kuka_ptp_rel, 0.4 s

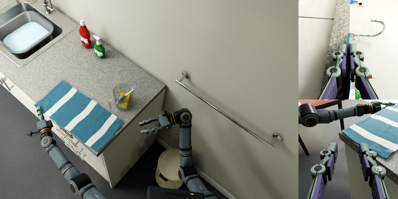R joints 48 -11 87 74 -105 138, 530 72 134, -13 96 -24, 99 11 -8, 36. L joints 55 39 24 126 -17 170, 751 674 -3, 94 33 0, -3 8 100, 3. Torso joints 544. Camera -105 162 1505, 50 -8 -86, -9 -100 5

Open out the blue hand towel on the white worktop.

L: PTP_REL {A1 -0.72, A2 0.46, A3 1.60, A4 -1.50, A5 -0.20, A6 0.59}
L: GRIP(0.0)
